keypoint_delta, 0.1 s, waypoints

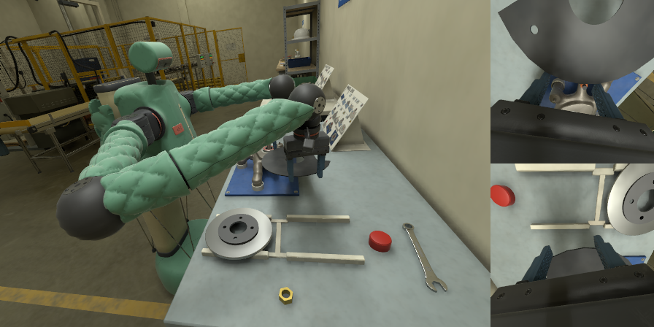R 132 340 552, 0 100 3, -100 0 -6, 72. L 113 340 782, 1 100 -3, -100 1 -10, 72. Base. Camera 535, -6 45 89, 99 12 0

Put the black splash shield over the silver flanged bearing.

R490499545496500506505501505 L492498538504499495495501495 B500500500
